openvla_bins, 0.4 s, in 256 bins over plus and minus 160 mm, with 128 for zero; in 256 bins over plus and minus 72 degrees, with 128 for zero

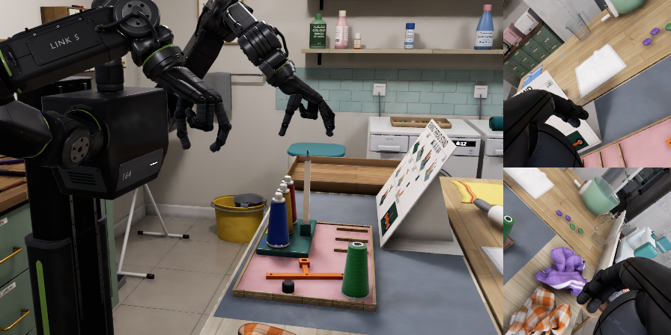R -78 -38 768, -2 98 18, 97 6 -25, 34, tips 13 16 104, 20 63 106, 5 63 105, -8 34 55, -18 33 50. L 113 -75 1037, 0 97 25, -100 1 -6, 81, tips 13 10 103, 20 -89 104, 6 -89 105, -8 -34 56, -18 -33 50. Base. Camera 500, 0 -97 -25

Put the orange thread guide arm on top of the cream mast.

128 128 128 128 128 128 107 128 128 128 128 128 128 128 128 128 128 128 128 128 128 128 128 191 143 128 128 128 202 128 119 128 128 138 128 128 137 128 128 128 128 127 128 127 128 128 128
